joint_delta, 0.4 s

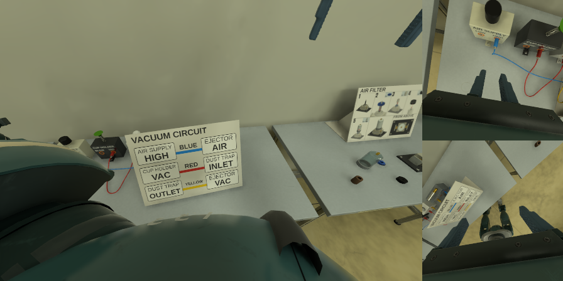R joints 147 8 -126 64 -31 100 -138, 451 -69 562, 0 0 -100, 0 -100 0, 110. L joints 58 120 -100 77 -52 41 -28, 138 755 171, 28 16 -95, 51 -86 1, 30. Torso joints 494. Base. Head 24 46. Camera 103 32 603, 64 28 -72, 40 -92 0

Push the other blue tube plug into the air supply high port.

done
